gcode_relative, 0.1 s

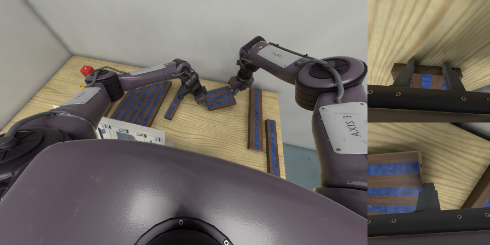R 645 -156 47, 1 -1 -100, 43 -90 2, 0. L 567 7 16, 20 -41 -89, 90 43 0, 50. Base. Camera 117 16 630, 41 11 -90, 25 -97 0

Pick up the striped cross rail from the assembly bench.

T1 G91 G1 X-2.2 Y3.1 Z10.4
T2 G91 G1 X-0.1 Y0.4 Z0.5
